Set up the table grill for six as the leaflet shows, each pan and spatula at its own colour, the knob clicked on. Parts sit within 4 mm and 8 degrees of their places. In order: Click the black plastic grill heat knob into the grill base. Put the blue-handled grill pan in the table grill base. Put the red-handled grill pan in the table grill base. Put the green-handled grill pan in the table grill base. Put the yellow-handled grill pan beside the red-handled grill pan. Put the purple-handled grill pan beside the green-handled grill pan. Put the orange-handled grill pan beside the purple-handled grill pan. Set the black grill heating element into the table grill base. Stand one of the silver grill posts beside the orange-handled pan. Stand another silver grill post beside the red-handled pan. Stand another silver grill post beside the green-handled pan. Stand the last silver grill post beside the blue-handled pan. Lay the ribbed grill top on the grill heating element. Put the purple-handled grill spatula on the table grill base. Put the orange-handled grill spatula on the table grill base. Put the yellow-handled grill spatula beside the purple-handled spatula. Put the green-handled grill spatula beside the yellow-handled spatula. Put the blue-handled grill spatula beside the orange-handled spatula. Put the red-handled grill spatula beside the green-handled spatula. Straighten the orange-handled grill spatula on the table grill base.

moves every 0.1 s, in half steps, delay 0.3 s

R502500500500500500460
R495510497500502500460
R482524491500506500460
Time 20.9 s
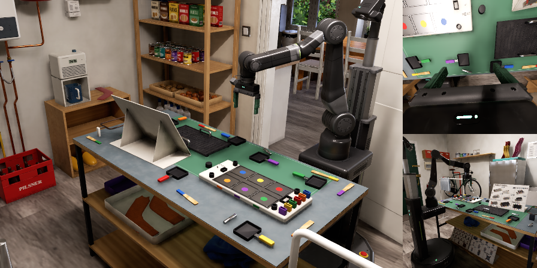C524 R551659664500600500431500572110e638568664

R461544482500514500500
R439562472500524500460
R427574469500534500480
R421578470500540502500
R420580474500544502500
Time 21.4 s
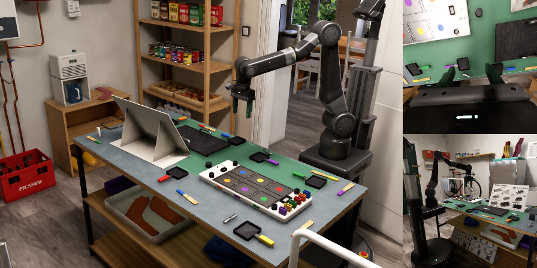C524 R545666662500600500437500578061e632570662

R422584474500548502500
R426588475500548502500
R432592477500544502500
R442588477500538502500
R453582480500530502500
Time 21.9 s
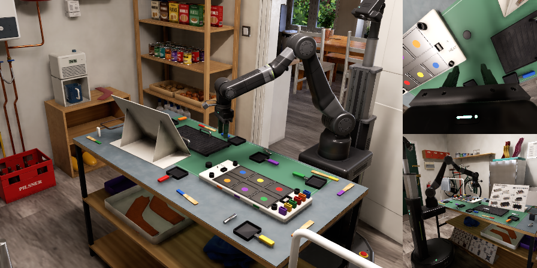C524 R523689654501600500473500596052e606582656

R469564486500520502500
R482546491500512502500
R493524496500506502500
hold
hold
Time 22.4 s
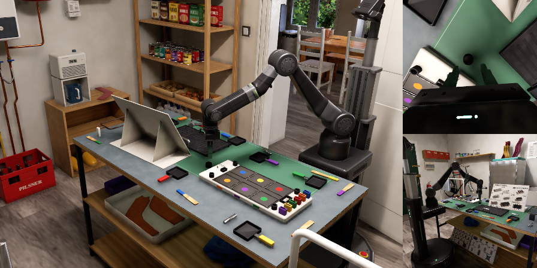C524 R510711649501600500501500600052e587599651

R502498500
hold
hold
R504496501
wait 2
R502502499
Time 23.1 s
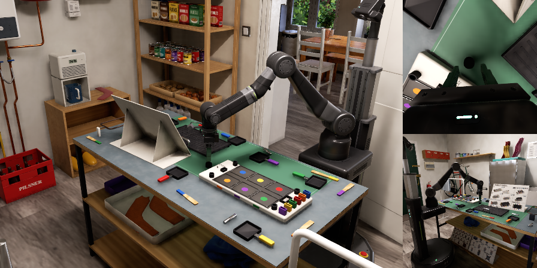C524 R509713649500600500503500600052e585601650

R503518497
R501536496
R501540496
R502534499
R504524501
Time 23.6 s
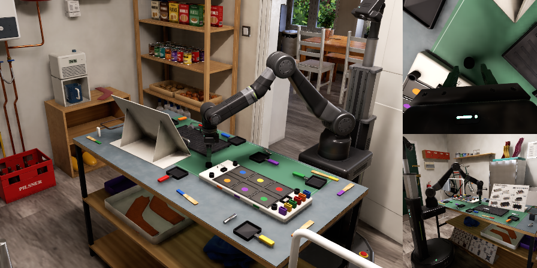C524 R509714649500600500503500600052e585602650

R504516501
hold
hold
R502498500500500500460
R502498500500500500460
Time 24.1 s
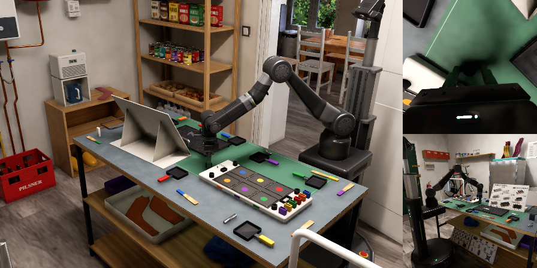C524 R509723648500600500503500600052e581606649

R502498500500500500460
hold
R502498499500500500463
hold
hold
hold
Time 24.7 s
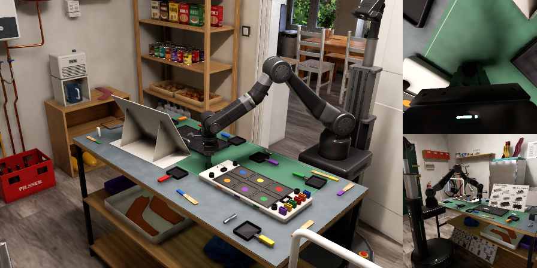C524 R509723648500600500503500600031e581606649

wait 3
R502480500
R502460499501502502500
R512450486501510502500
R525452467500518500500
R537464445500528500500
R542478432500532500500
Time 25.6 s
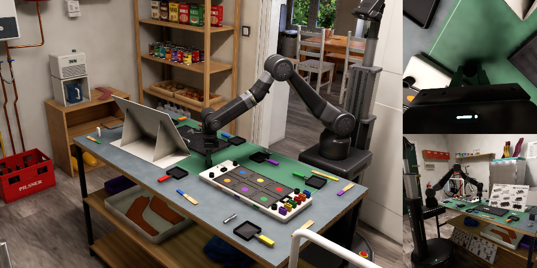C524 R509718648499600500504500600031e583604649

R537490441500524500500
R526498461498514500500
R513500481498506500500
hold
hold
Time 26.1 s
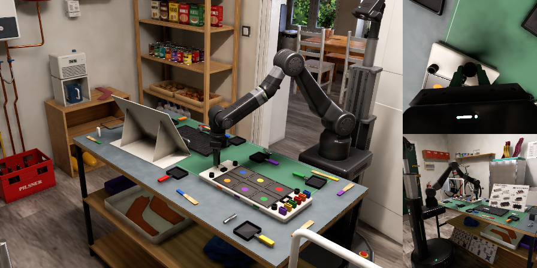C524 R518712634499600501527500596031e591597643

hold
R502506500
R500514498
R500514500
R500512500
R502512500
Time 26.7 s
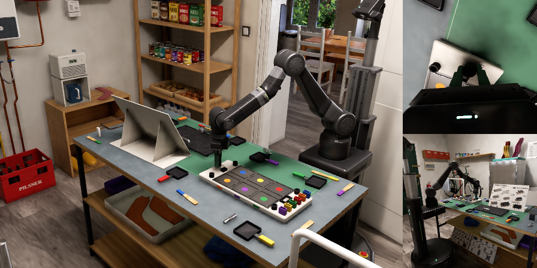C524 R519713632500600500528500596031e591597642

R502510499
hold
hold
R502502500
R502500499
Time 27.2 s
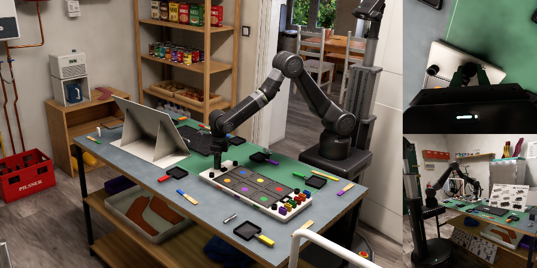C524 R518716632500600500528500596031e590599641

R502498499
hold
hold
R502498500500500500515
R502498500500500500513
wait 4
R502488499
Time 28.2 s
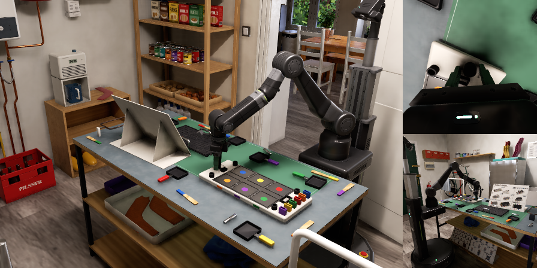C524 R518716632500600500528500596044e590599641

R502472499
R504462509500502500500
R509464529500504500500
R514472557499506498500
R521480590495510495500
R524488611495516495500
R528496618495518495500
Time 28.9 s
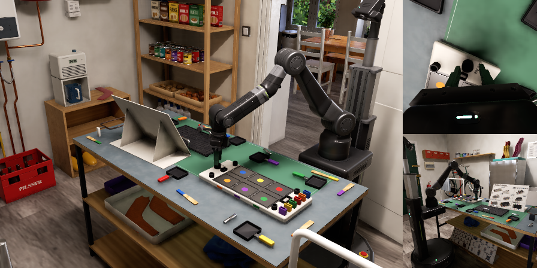C524 R519709635500600500530500596044e593595643

R528500618494520492496
R525498620494522492500
R523498621494522490500
R523500623494524490506
R522506623494524490500
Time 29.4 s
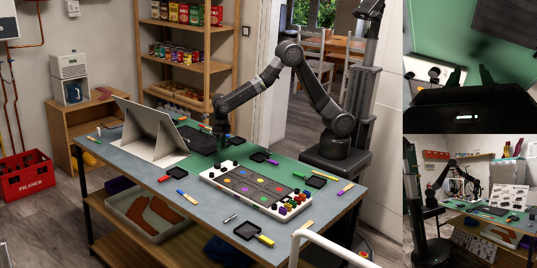C524 R525707664505600494543503590044e594590660

R523508621496522491500
R525508622497520489500
R524508626496520491500
R523512619498518491500
R522512602498514493500
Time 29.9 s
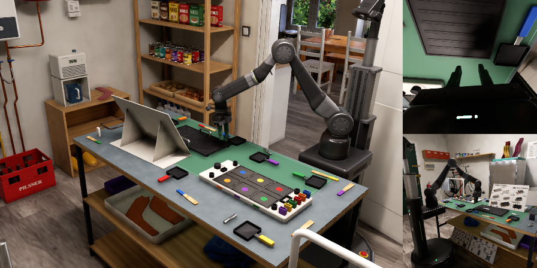C524 R531708697512598486562503578040e592593679

R517510579499508496500
R513510555500506498500
R509506531
R505502512500500498500
hold
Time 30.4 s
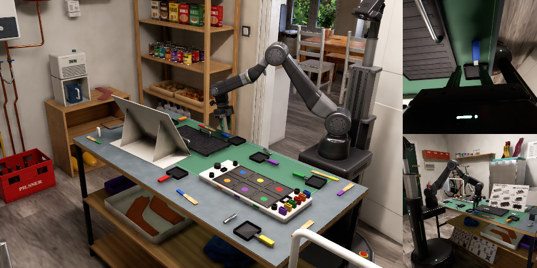C524 R536711727517597481573501568040e589599697

hold
hold
R501516496
R501534494
R503540497
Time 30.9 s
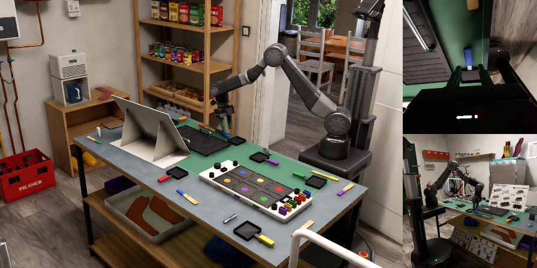C524 R537712731518597481574500567040e589601699

R502532499
R502522499
R500514498
hold
R502502499
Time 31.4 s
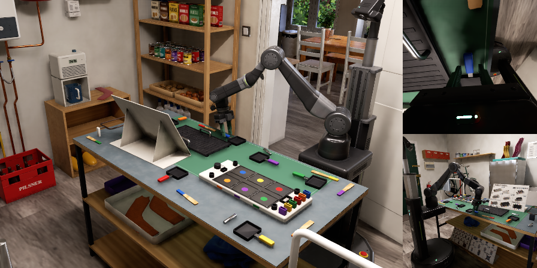C524 R537721730518597481574500567040e586605700

R502500499502500500460
hold
hold
hold
hold
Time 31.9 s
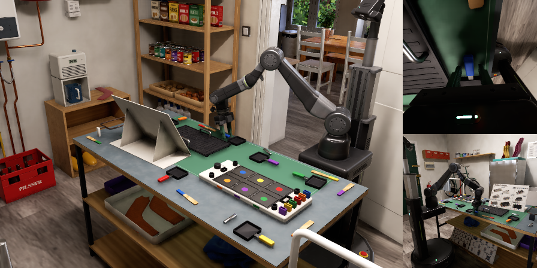C524 R537723730517597482574500567040e585606700

hold
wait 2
R502478499
R505460495
R510450478500508502500
R513452456502516500500
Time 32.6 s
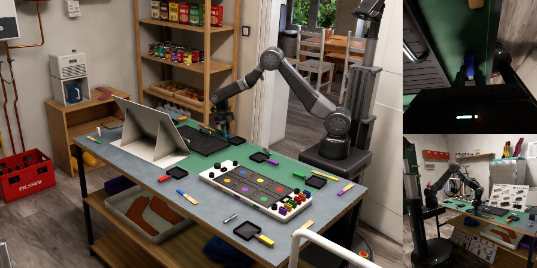C524 R537722730517597482574499567019e585605700

R519450424504528501500
R524450397504540501500
R527454385506550501500
R526460383506556501500
R526468379503560503500
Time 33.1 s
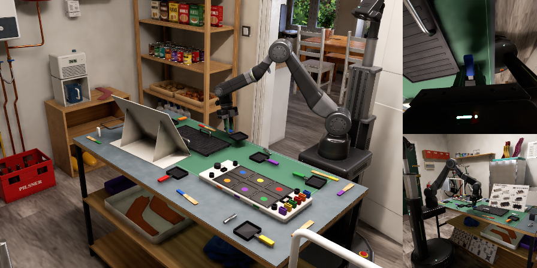C524 R540709718513597482584499554019e593595693

R529474375501562502500
R532480374500566502500
R533488376497566503500
R531494378495564503500
R529498377495562503500
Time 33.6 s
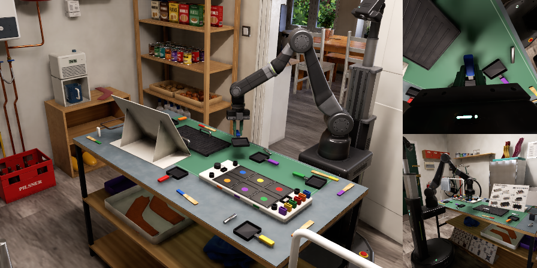C524 R548701685500598482600500501019e609579675

R529508375493558502500
R531518378493552504500
R525532393493544502500
R520542414493534502500
R512542443493522502500
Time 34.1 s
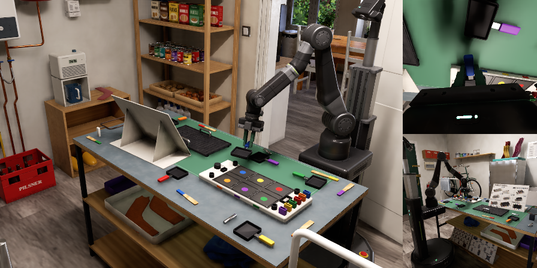C524 R556701651487598483584501446019e623573660

R508532469496512501500
R503518488
R503504497
R502498500
hold
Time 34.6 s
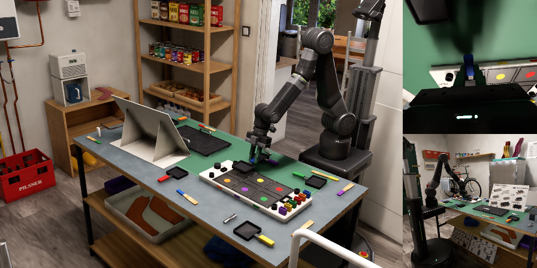C524 R559711634482597483569500427019e621576649

R502500500
R500508502
R500516502500502502500
R500518500
R502512500
R502506500
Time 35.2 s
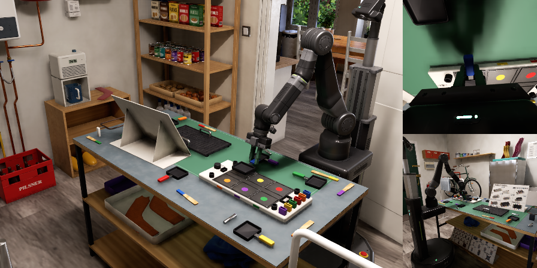C524 R559712634482597482569500428019e619576649

hold
hold
R502500500502500500515
R502500500502500500513
hold
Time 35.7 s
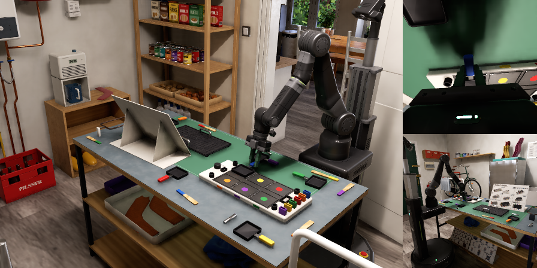C524 R559715634481597482568500427019e617578647

hold
hold
hold
R502488500
R502472500
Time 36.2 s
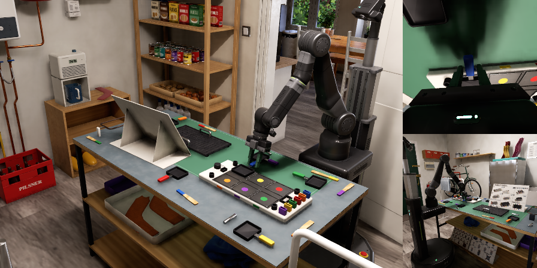C524 R559715634481597483568500427032e617578647

R492462498
R475464494
R445472488498498501500
R411482484495498503500
R389490480495498505500
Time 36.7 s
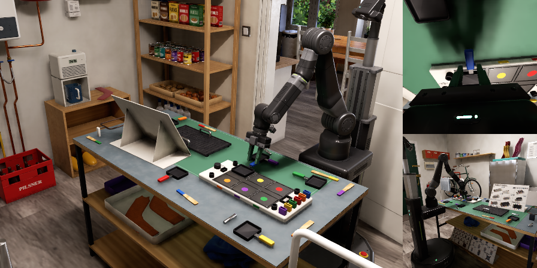C524 R558709633481597483568501427032e620576649

R380494478494498507500
R378498477492498508508
R377502481491498510500
R375502481491498510500
R375500479491498510500
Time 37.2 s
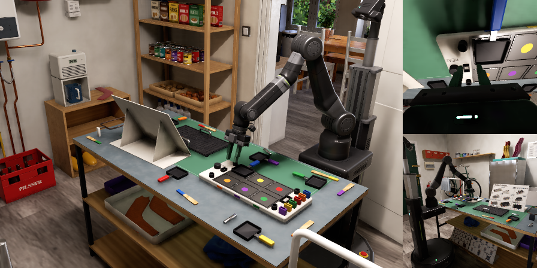C524 R530706628478595478570500428032e609582648

R376502477491498510500
R378504477491498510500
R378506477492500508500
R376508475492500508500
R385512475494498509500
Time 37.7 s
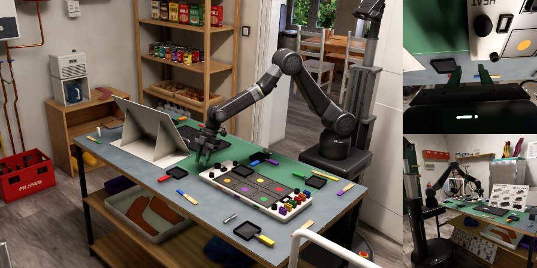C524 R496707622471591470571500430040e590597646

R398514480494498507500
R419510486497500505500
R447508491497500505500
R473504493
R490500498
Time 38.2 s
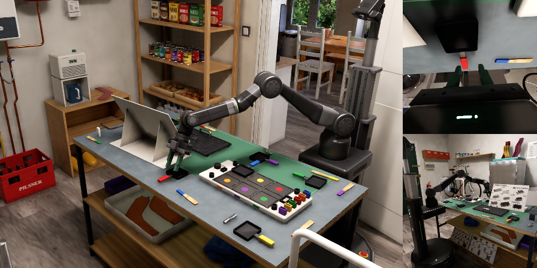C524 R464711617467587465572500431040e572621644

hold
R502496500
hold
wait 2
R502496499
hold
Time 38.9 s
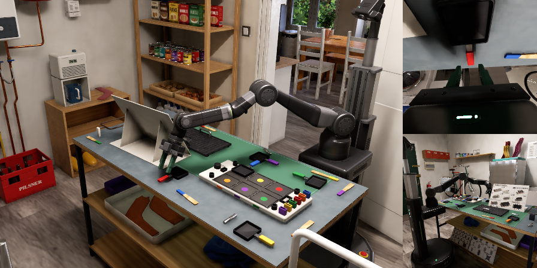C524 R458712616465586464572500431040e567630644

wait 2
R504516499
R505534497500502498500
R505540497
R504532499
R503524503
R501516502
hold
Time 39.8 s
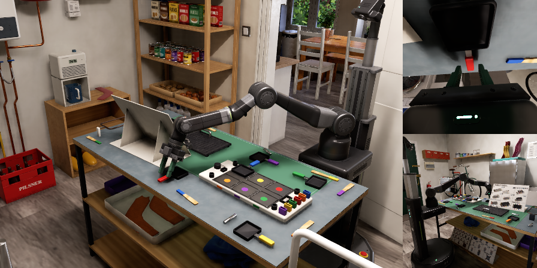C524 R459718615466587464571500430040e566633643

hold
R504498501501500502460
hold
R502498499500500500500
hold
